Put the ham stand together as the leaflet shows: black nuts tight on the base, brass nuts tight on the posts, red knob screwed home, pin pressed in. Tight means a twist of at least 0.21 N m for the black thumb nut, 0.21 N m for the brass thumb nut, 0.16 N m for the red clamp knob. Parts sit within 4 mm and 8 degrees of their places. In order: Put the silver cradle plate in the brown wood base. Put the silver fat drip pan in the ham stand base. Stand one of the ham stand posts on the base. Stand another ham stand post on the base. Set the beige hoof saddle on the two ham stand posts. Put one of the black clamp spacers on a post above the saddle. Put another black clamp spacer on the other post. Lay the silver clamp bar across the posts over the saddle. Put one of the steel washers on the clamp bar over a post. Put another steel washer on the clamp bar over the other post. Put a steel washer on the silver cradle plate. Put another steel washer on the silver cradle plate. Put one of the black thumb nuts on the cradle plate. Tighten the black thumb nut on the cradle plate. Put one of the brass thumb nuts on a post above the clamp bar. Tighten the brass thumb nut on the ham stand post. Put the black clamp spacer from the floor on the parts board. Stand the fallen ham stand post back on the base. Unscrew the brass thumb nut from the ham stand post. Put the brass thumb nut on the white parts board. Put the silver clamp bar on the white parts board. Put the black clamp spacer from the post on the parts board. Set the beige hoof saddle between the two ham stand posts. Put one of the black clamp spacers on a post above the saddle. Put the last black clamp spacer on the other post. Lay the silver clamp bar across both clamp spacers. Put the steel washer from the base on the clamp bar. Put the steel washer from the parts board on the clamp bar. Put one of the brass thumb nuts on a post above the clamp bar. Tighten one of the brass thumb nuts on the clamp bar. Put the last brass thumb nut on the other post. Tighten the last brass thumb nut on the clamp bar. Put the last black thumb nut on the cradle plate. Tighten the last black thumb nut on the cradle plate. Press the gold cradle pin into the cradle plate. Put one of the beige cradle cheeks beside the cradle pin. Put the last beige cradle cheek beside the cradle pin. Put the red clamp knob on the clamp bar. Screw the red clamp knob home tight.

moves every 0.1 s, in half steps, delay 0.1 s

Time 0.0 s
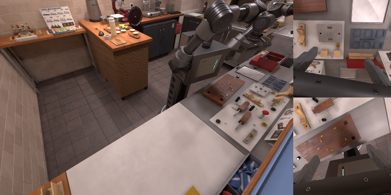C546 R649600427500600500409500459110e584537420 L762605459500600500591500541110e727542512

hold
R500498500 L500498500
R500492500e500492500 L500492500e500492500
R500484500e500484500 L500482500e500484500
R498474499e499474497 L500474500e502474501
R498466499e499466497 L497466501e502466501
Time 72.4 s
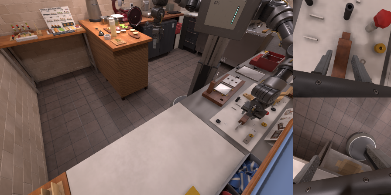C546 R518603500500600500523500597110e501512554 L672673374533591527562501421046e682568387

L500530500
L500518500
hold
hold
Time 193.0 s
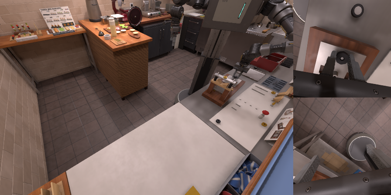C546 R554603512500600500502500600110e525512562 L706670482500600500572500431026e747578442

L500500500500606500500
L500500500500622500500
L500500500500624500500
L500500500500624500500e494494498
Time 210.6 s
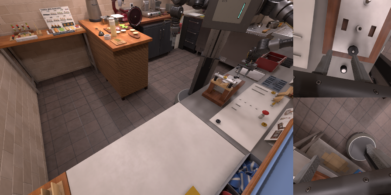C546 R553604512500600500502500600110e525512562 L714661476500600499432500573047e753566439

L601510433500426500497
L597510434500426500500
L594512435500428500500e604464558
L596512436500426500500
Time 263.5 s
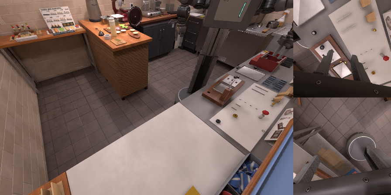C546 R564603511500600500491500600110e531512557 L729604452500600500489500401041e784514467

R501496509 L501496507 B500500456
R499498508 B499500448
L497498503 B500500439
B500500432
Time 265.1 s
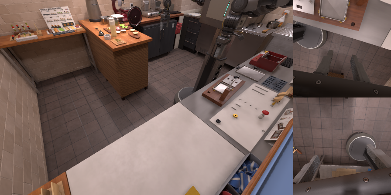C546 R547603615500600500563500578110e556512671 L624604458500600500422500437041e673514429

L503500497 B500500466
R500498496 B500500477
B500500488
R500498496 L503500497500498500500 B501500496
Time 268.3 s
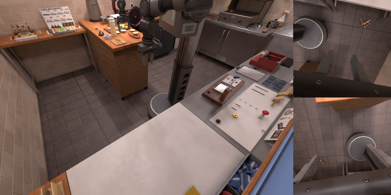C546 R439603589500600500572500570110e454512644 L498604424500600500416500446041e544514391

B577500500
B577500500
B578500499
B579500499
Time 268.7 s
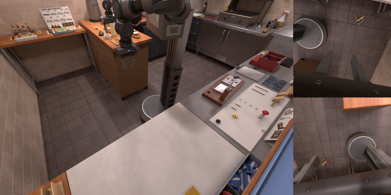C546 R409603579500600500572500570110e423512633 L468604414500600500416500446041e513514380

B578500500
B579500500
B579500500
B579500500
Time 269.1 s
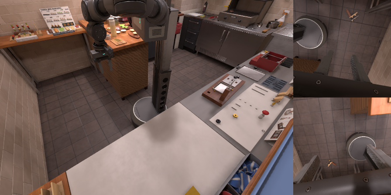C546 R378603568500600500572500570110e392512623 L436604403500600500416500446041e482514369

B579500500
B577500500
B577500500
B577500500
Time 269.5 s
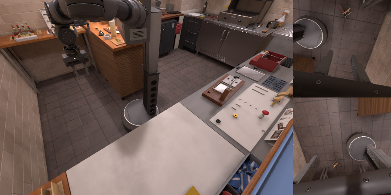C546 R347603557500600500572500570110e362512612 L405604392500600500416500446041e451514358

B575500499
B574500499
B573500500
B571500500
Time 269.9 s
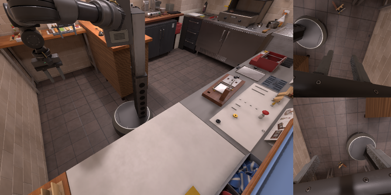C546 R321603548500600500572500570110e332512601 L379604383500600500416500446041e421514347

B569500500
B567500500
B566500500
B563500500
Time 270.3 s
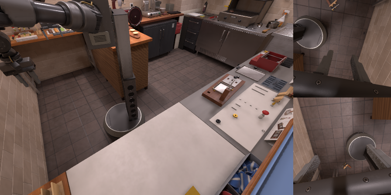C546 R290603537500600500572500570110e304512591 L348604372500600500416500446041e394514338

B561500500
B559500500
B557500499
B554500500
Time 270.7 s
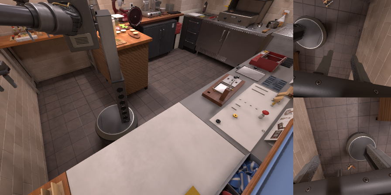C546 R265603528500600500572500570110e280512583 L324604363500600500416500446041e370514329

B551500500
B548500500
B545500500
B543500500
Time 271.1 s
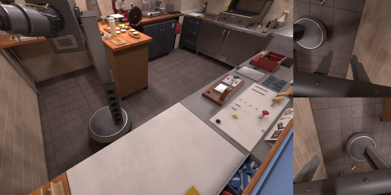C546 R245603521500600500572500570110e260512576 L303604356500600500416500446041e349514322

B540500500
B536500500
B532500500
B529500500
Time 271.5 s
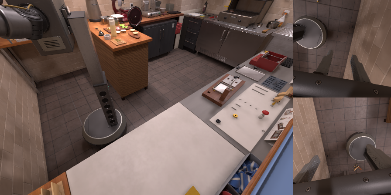C546 R229603515500600500572500570110e244512570 L287604350500600500416500446041e333514316

B526500500
B523500500
B519500500
B515500500
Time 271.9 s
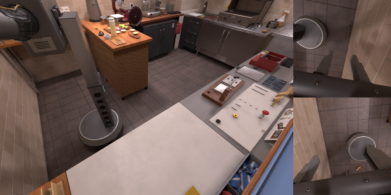C546 R219603512500600500572500570110e233512566 L277604347500600500416500446041e323514313

B512500500
B508500499
B504500499
B501500504
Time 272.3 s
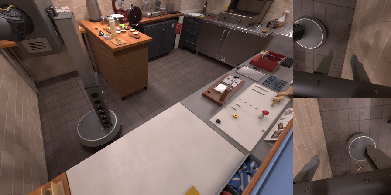C546 R213603510500600500572500570110e229512565 L272604345500600500416500446041e318514311

B500500518
R503498499 L503500499 B500500536
R500498494 B500500551
L503502493 B500500557
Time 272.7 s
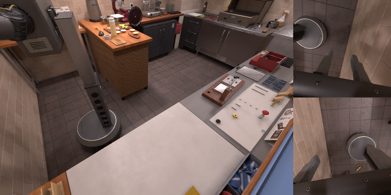C546 R212603506500600500570500572110e224512559 L275604343500600499417500444041e325514310

B500500553
B500500540
B500500521
hold
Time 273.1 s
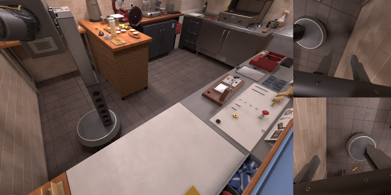C546 R207603482500600500557500582110e211512540 L296604332500600500428500431041e348514308

R498502510 L494498508
hold
hold
hold
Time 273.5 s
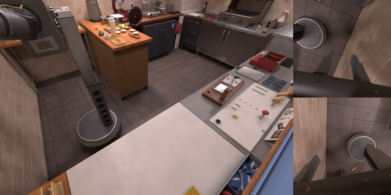C546 R206603483500600500556500583110e210512539 L297604333500600499428500430041e349514308

hold
hold
L499498502
hold
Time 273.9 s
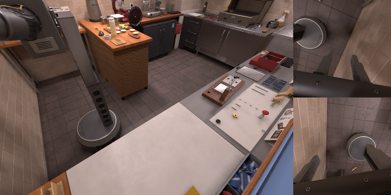C546 R207603482500600500556500583110e210512539 L297604332500600500428500430041e349514308

hold
hold
R501502498 L501502498
R500508500e500508500 L502508501e500508500
